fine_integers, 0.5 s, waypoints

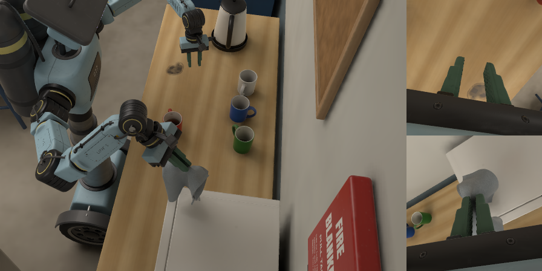R 505 -456 1362, 64 -10 -76, -27 -96 -10, 7. L 450 222 1046, 7 -15 -99, -95 -31 -2, 30. Camera 577 -1058 2393, -3 57 -82, 99 12 5
50505,-45554,136200,-29121,4548,-10862,733,44977,22227,104631,24710,-17956,2250,2989

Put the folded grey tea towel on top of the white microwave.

53020,-63592,135616,-27827,12068,-11498,540,44962,22235,104631,24709,-17957,2248,2989
